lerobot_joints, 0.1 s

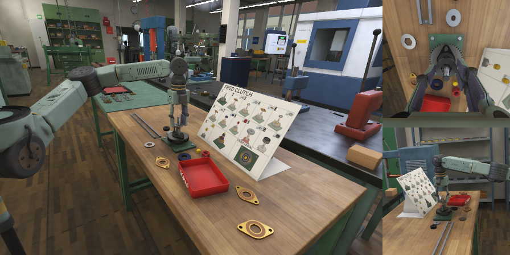R joints -60 109 85 79 72 98 -115, 771 174 973, 0 0 -100, 100 6 0, 47. Torso joints 619. Base. Camera 406 -575 1304, 46 80 -39, 87 -49 4
{"j1.pos": -59.6, "j2.pos": 108.8, "j3.pos": 84.8, "j4.pos": 79.2, "j5.pos": 72.2, "j6.pos": 98.1, "j7.pos": -115.5, "grip.pos": 39, "t1.pos": 618.9, "forward.pos": 0.0, "left.pos": 0.0, "turn_left.pos": 0.0}

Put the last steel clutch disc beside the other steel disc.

{"j1.pos": -58.1, "j2.pos": 112.6, "j3.pos": 82.7, "j4.pos": 74.3, "j5.pos": 69.6, "j6.pos": 102.4, "j7.pos": -113.6, "grip.pos": 34, "t1.pos": 618.9, "forward.pos": -0.2, "left.pos": 0.2, "turn_left.pos": 0.0}
